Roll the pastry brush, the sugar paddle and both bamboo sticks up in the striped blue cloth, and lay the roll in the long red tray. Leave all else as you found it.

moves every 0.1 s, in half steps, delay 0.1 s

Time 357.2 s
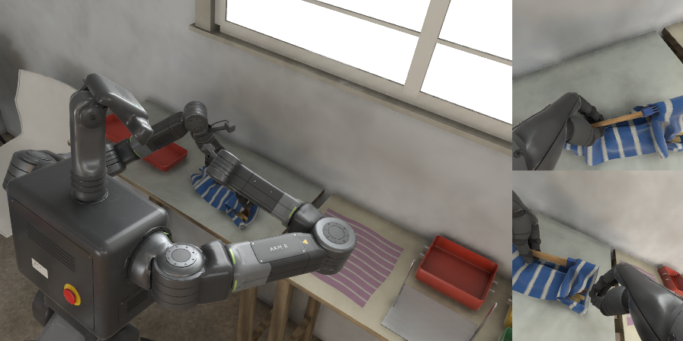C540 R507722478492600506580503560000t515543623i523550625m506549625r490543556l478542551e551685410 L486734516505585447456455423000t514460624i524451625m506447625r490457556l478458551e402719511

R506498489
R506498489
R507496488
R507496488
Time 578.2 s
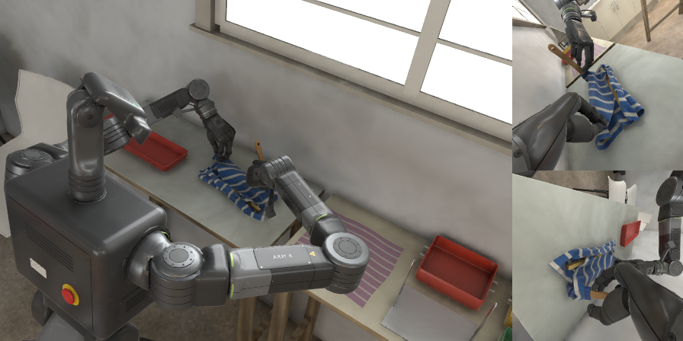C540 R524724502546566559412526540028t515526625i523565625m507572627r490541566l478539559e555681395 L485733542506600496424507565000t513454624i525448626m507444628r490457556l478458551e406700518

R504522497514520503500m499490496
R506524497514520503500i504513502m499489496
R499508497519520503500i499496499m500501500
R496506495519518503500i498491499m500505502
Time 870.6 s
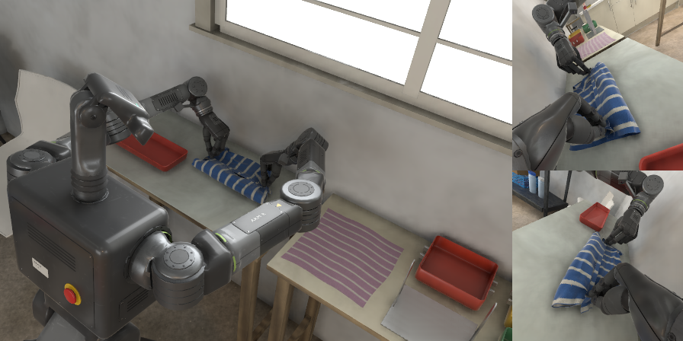C540 R524736518488599490425498566000t514543624i523549625m505543623r490543556l478542551e536679434 L479736550493599485414502552000t514460625i522451625m507455625r490457556l478458551e407693521

hold
hold
hold
Rt503513494i498494497m500500498r500499502l500499501 Lt503483493i499507497m498503496r500500502l500501501
Rt502498498i501508501m501512501r500499504l501499503 Lt502498497i501495500m500492499r500502506l501503503
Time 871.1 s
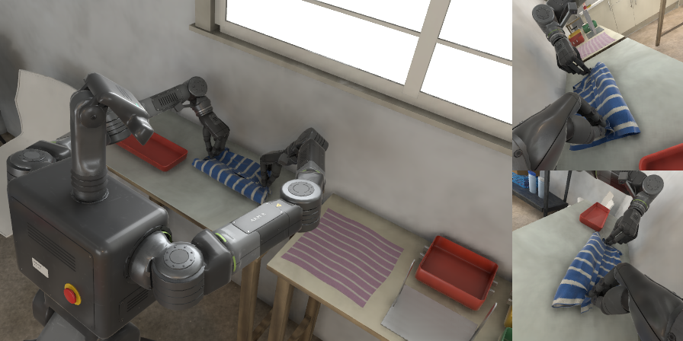C540 R524736518488599490425498566000t514543624i523549625m505543623r490543556l478542551e536679434 L479736550493599485414502552000t514460625i522451625m507455625r490457556l478458551e407693521

Rt501487500i500513500m501516502r500498508l500499505 Lt502510499i500491499m500483500r500502505l501502507
Rt501483502i500517501m501519503l500499504 Lt502515501i500484501r500502507l501501505
Rt500485502i500511499m500514502 Lt500514501i500486500m500488501l500500503
Rt500494501i500504500r500500502l500500502 Lt500506500i501492500r500500504l500500502
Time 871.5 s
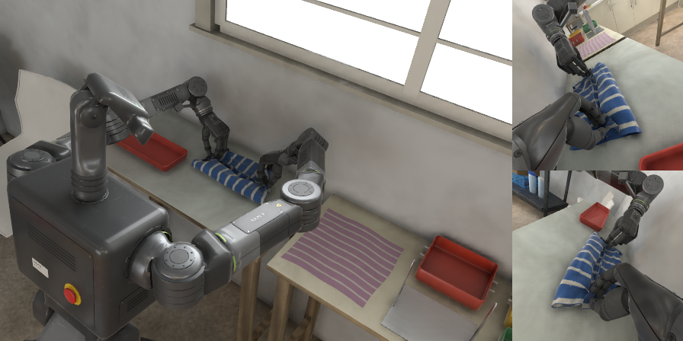C540 R524736518488599490425498566012t515533624i524562626m506558625r490541563l478540555e536679434 L479737550493599485414502552010t515466624i523442625m507440625r490460562l479461557e407693521

Rt500499500r500500502
Ri500499500l500500502 Ll500500502
hold
Rl501499502 Li500500501
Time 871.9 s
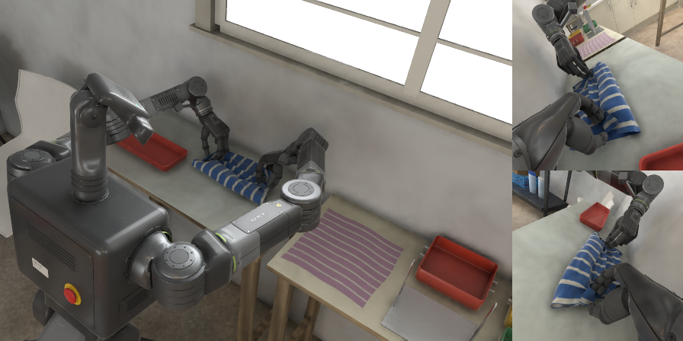C540 R524736518488599490425498566023t515528625i524566626m506566626r490540566l478540557e536679434 L479736550493599485414502552023t515472624i524434625m507435625r490460566l478461559e407693521

hold
Li500501500
hold
hold
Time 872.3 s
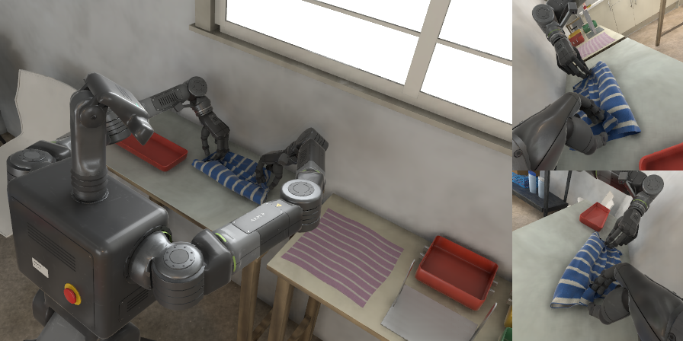C540 R524736518488599490425498566023t515528624i524565625m506566626r490540566l479539559e536679434 L479736550493599485414502552023t515472624i524434626m507435625r490460566l478461560e407693521

hold
hold
hold
hold
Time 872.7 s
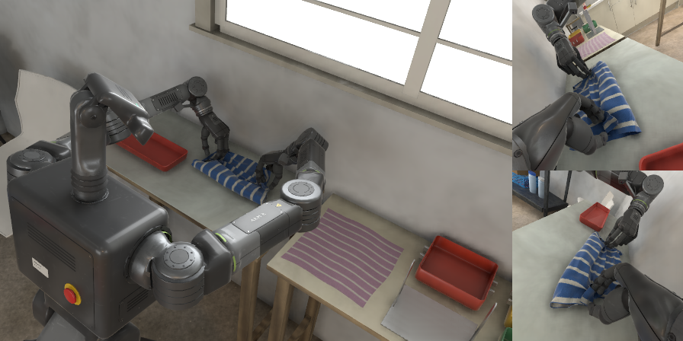C540 R524736518488599490425498566023t515528624i524565625m506566626r490540566l479539559e536679434 L479736550493599485414502552023t515472624i524435625m507435625r490460566l478461560e407693521

hold
R499492497e494492508 L499494497503498499500
R498488499 L498490499
R500480500504500497500 L497482501504500497500
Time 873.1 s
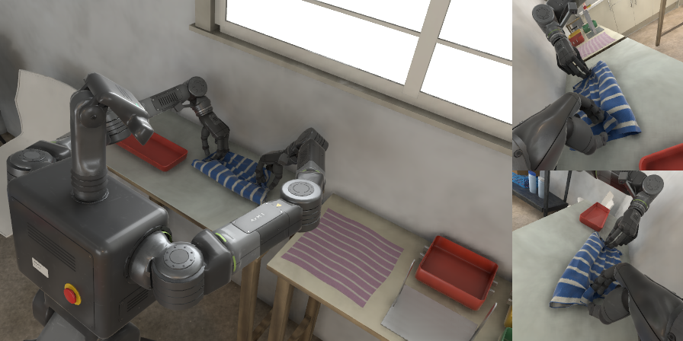C540 R524736518488599489425498566023t515528624i524565625m506566626r490540566l479539559e536679434 L479736550493599485414502551023t515472624i524435625m507435625r490460566l478461560e406693521

R500478500 L499478502505500496500
R504472502506502494500 L503474504507498495500
R500470504508504493500 L507474504511498492500
R496470507511508492500 L511476506514500491500
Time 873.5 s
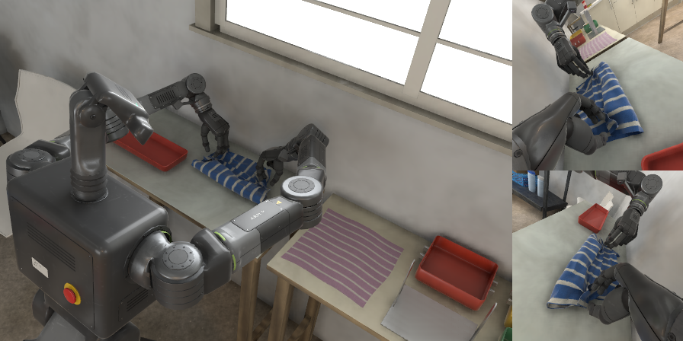C540 R524732519490599492425498566023t515528624i524565625m506566626r490540566l479539559e536676434 L479733551496599488414502551023t515472624i524435625m507435625r490460566l478461560e405692521

R495474509512510490500 L515480506515500488500
R497480510512512490500 L519484508515500488500
R497482510512514490500 L518486509515500488500
R495486509513516493500 L519488510515500488500
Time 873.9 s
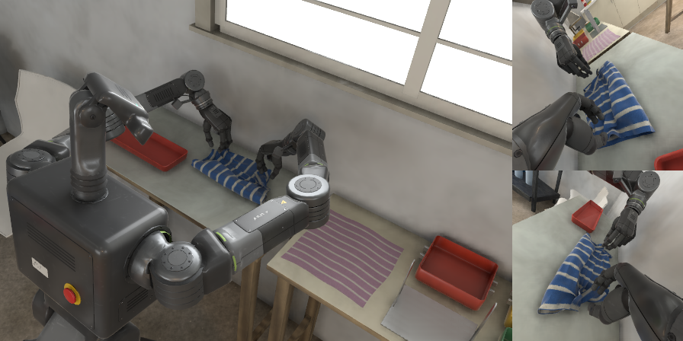C540 R524728521496600500429497571023t515528624i524565625m506566626r490540566l479539559e539672430 L482729553503600498414503551023t515472624i524435625m507435625r490460566l478461560e402691522

R494490508513516493500 L517490511518500487500
R494494508510516494500 L516496513517500489500
R493496510510514494500e503480495 L516498513515500488500
R494494508509512496500e499482497 L516500513512500490500
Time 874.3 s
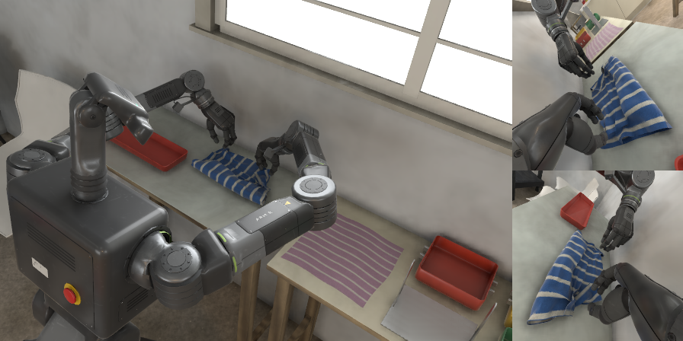C540 R523726523501600507437495578023t515528624i524565625m506566626r490540566l479539559e542669426 L486728557511599510414504551023t515472624i524435625m507435625r490460566l478461560e401692522

R494496506506510497500e499488497 L511500508511500492500
R495492504506508497500 L511496506508500493500
L504504500
L504498502
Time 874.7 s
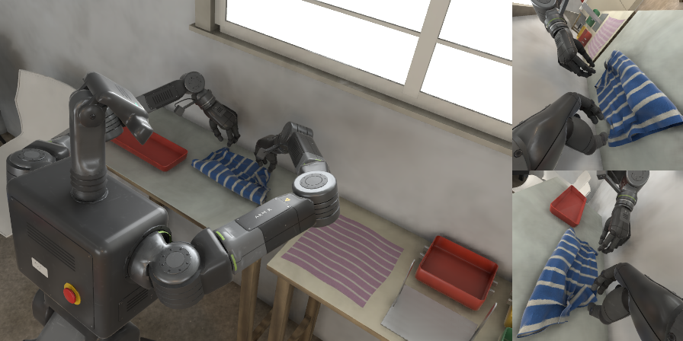C540 R522726525505599512443493582023t515528624i524565625m506566626r490540566l479539559e542665425 L489728559516597517415505552023t515472624i524435625m507435625r490460566l478461560e400693522

L501496498503500499500
R498498499 L499496497
hold
hold
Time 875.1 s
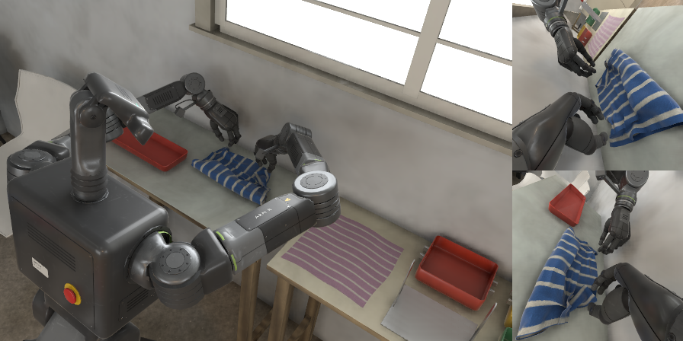C540 R522726526505599513443492582023t515528624i524565625m506566626r490540566l479539559e542665425 L490728560517597518415505552023t515472624i524435625m507435625r490460566l478461560e400693522

hold
R499498497500502500500t500498500i500503500m500502500 Lt500503500i500496500m500496500
R499498497500506500500t500492500i500508500m500508500 L501500498
R500498500500508500500t500489500i500511500m500511500 L501500498497500501500
R499498502500512500500t500491500i500509500 L501500498
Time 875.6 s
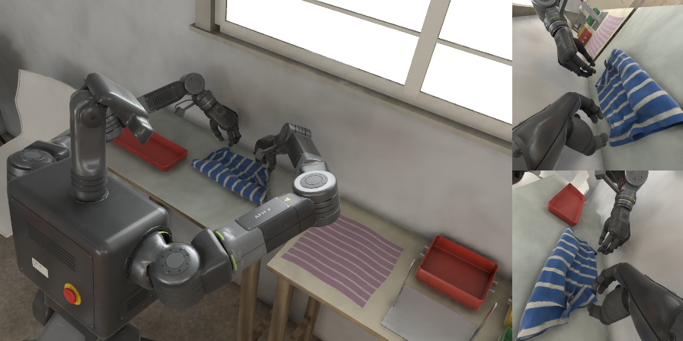C540 R522726526505599513445492583028t515525625i524569625m506569626r490540566l479539559e542664425 L490728560517597518415505552028t515474624i524432625m507432625r490460566l478461560e400694522

R499498502499514502500 L500500500
R496498503499518502500 L498502499
R497498501499520502500 L498502499498502499500
R496498503499522502500 L500502500
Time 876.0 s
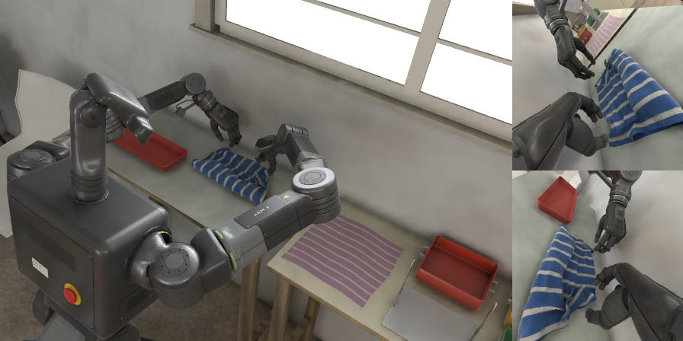C540 R522726526505599512453492588046t515517625i524577625m506577626r490540566l479539559e541662425 L490729560517597517415506552029t515475624i524431625m507431625r490460566l478461560e401693522

R498498504499522502500 L500502500496500500500
R498498504499522502500 L500502500
R496498503499522502500e481470515 L500504500497500501500
R496498503499522502500
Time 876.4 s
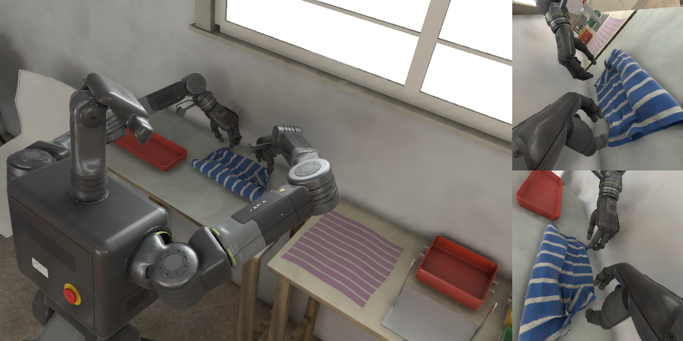C540 R522726527506599510466493594046t515517625i524577625m506577626r490540566l479539559e539657427 L490730560517597515415507552029t515475624i524431625m507431625r490460566l478461560e403694521

R496498503499522502500 L501502498497500501500
R498498504499522502500e485486510 L500502500
R498498504499522502500e490496510 L500504500
R498498504499522502500e493500510 L500504500
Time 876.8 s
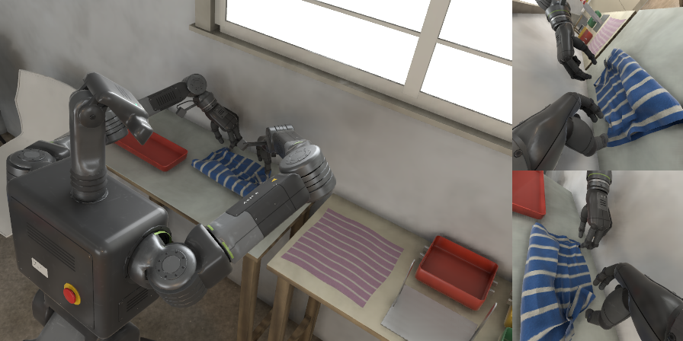C540 R521726528506600508481493598046t515517625i524577625m506577626r490540566l479539559e535651429 L490731561517598513415508552029t515475624i524431625m507431625r490460566l478461560e405693521

R497500501499522502500e491498509 L498506499e506502501
R497500501499522502500e493500510 L500504500
R496494503501524503500e494502506 L500498500
R495502502498522504500e496514512 L497506496
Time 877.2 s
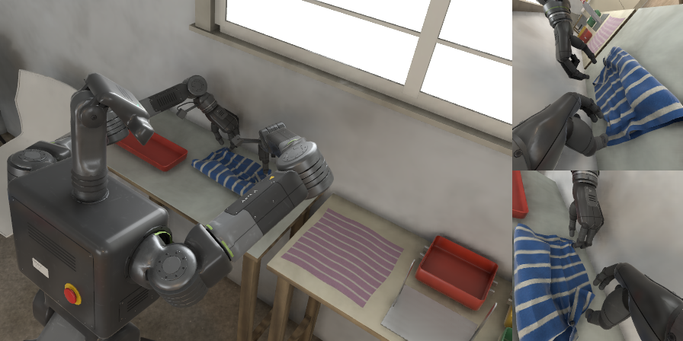C540 R521726529505600507496493600046t515517625i524577625m506577626r490540566l479539559e534650430 L490732561517598513415508552029t515475624i524431625m507431625r490460566l478461560e405693521

R498498504499522502500e497514510 L499502497
R496504503499522502500e496516512 L499508497
R498498504501524503500 L501504498
R496498503498522504500 L499502497
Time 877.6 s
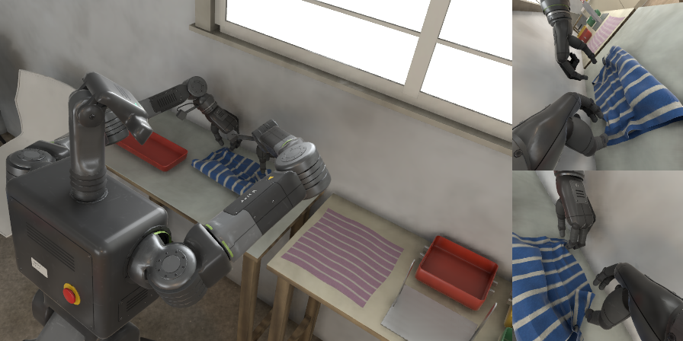C540 R520727530504600505512494599046t515517625i524577625m506577626r490540566l479539559e533652431 L490734561516598513415507552029t515475624i524431625m507431625r490460566l478461560e405694520

R498496504499522502500 L499502497
R498498504499522502500e490506515 L499502497
R498498504499522502500e496518512 L499502497
R498502504499522502500e501528512 L499504497
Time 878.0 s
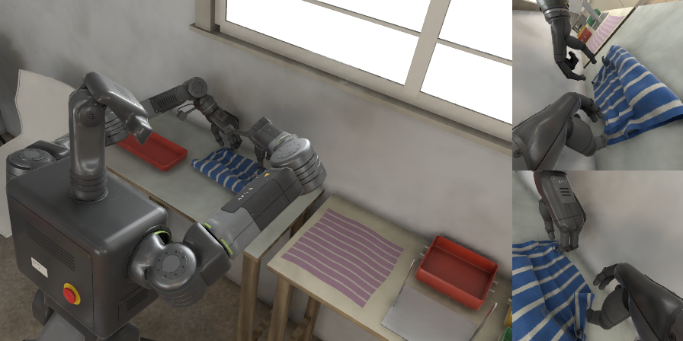C540 R520726531503600504527495596046t515517625i524577625m506577626r490540566l479539559e531651434 L490735561517598513415508552029t515475624i524431625m507431625r490460566l478461560e405694520

R497500505499522502500e498528512 L500498500
R496512503499522502500e496534516 L499508497
R497510505499522502500e493534517 L500504500
R497510505499522502500 L500502496
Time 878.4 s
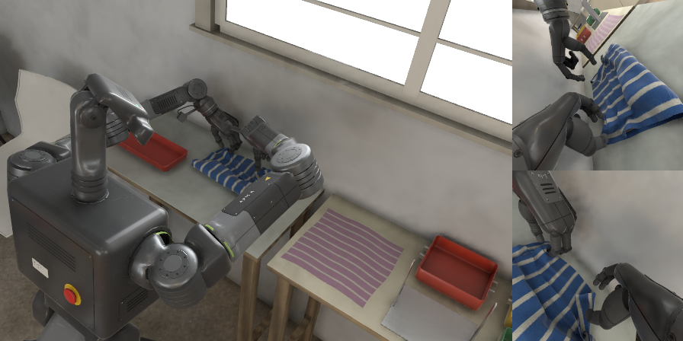C540 R519728532502600503541497591046t515517625i524577625m506577626r490540566l479539559e531656436 L490736562516598513415507552029t515475624i524431625m507431625r490460566l478461560e405695520

R497514505496522503500 L498504495
R497514505496520503500 L499504497
R495518504499516502500 L498504499
R498524504500512500500 L499502497
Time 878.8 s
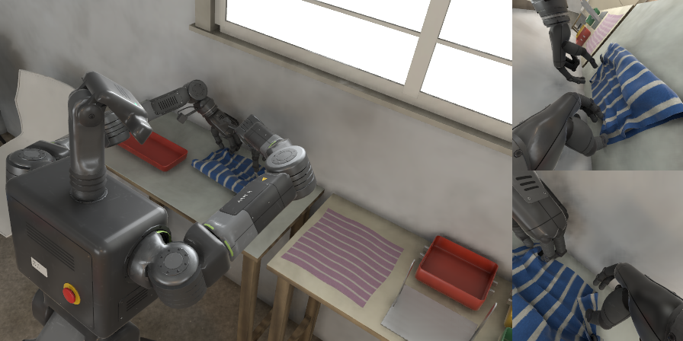C540 R519731534501600500554499584046t515517625i524577625m506577626r490540566l479539559e528660440 L490737561516598513415507552029t515475624i524431625m507431625r490460566l478461560e406695520

R499526502 L500500496
R501524498 L499500497
R499518497
R499510497
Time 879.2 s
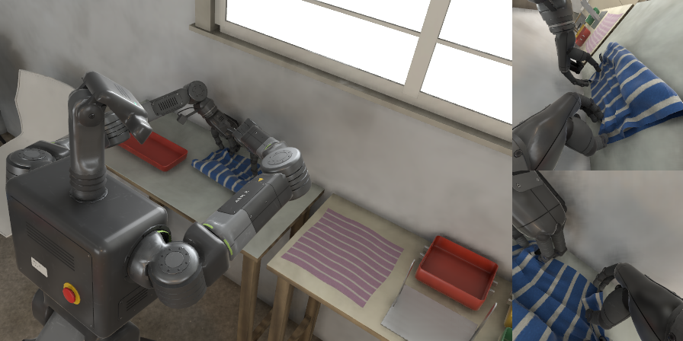C540 R519736535501600500559500581046t515517625i524577625m506577626r490540566l479539559e526663442 L490738561517598513415507552029t515475624i524431625m507431625r490460566l478461560e406695520

hold
R499500497
L500498496
hold
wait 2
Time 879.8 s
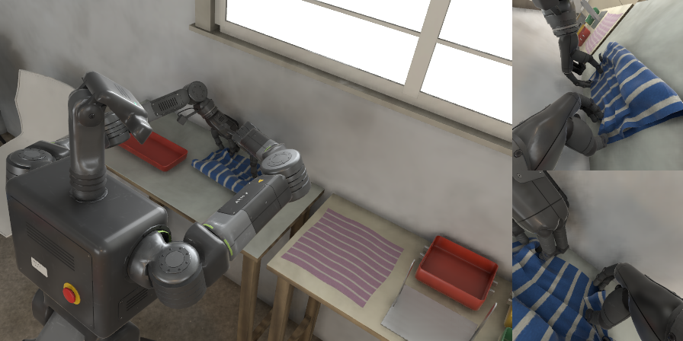C540 R519738535501600500559499581046t515517625i524577625m506577626r490540566l479539559e526664442 L490739561517598513415507552029t515475624i524431625m507431625r490460566l478461560e406695520

hold
R500500496
R498502495
hold
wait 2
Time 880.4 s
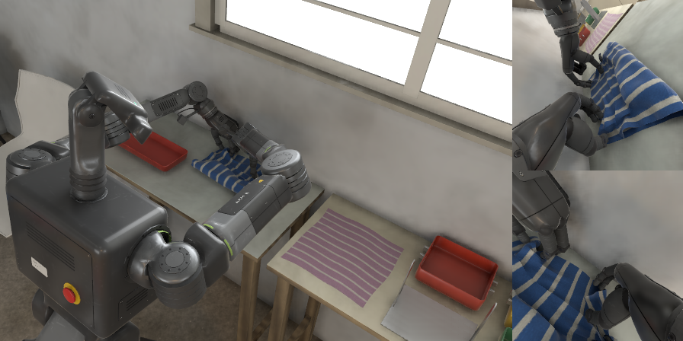C540 R518738534501600500559499581046t515517625i524577625m506577626r490540566l479539559e527665442 L490739561517598513415507552029t515475624i524431625m507431625r490460566l478461560e406695520

Rt500507500i500495500m500495500
hold
Rt500506500i500495500m500494500
Rt500505500i500495500m500494500
Rt500504500i500495500m500494500
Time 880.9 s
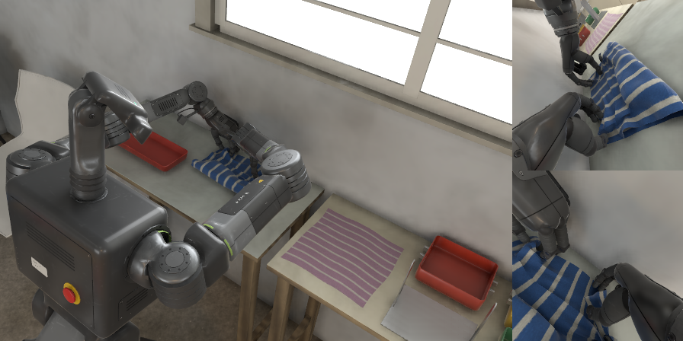C540 R518738534501600500559499581033t515523625i524572625m506571626r490540566l479539559e527665442 L490739561517598513415507552029t515475624i524431625m507431625r490460566l478461560e406695520

Rt500504500i500495500m500494500
Rt500505500i500495500m500494500
Rt500505500i500495500m500494500
Rt500505500i500494500m500494500
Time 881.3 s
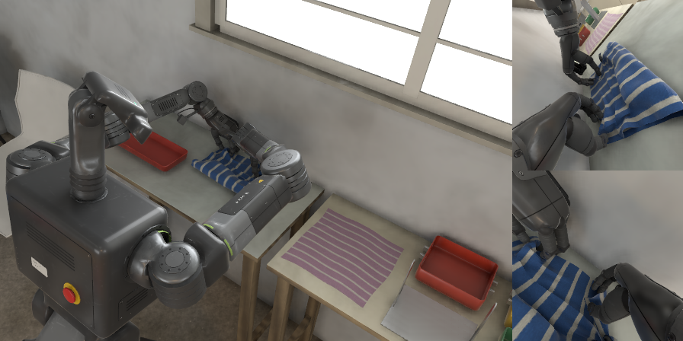C540 R518738534501600500559499581021t515529625i524565626m506563626r490540566l479539559e527665442 L490739561517598513415507552029t515475624i524431625m507431625r490460566l478461560e406695520

Rt500505500i500494500m500494500
Rt500505500i500494500m500494500
Rt500505500i500494500m500494500
Rt500505500i500494500m500494500
